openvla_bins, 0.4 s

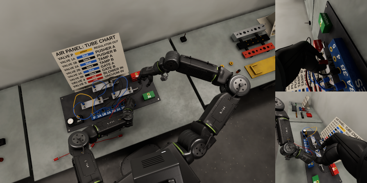R 31 -39 910, -15 68 71, -94 -33 13, 15, tips 13 20 105, 13 58 105, 6 37 62, -8 34 55, -18 33 50. L -73 65 1188, -50 -22 84, -71 66 -24, 5, tips 10 -26 104, 14 -48 106, 5 -38 54, -8 -36 48, -18 -34 44. Base. Camera 1220, -1 -35 -94

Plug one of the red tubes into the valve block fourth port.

128 128 128 128 128 128 45 128 128 128 128 128 128 128 128 128 128 128 128 128 128 128 129 129 131 140 141 123 0 128 128 128 128 128 128 128 128 128 128 128 128 128 128 128 128 128 128
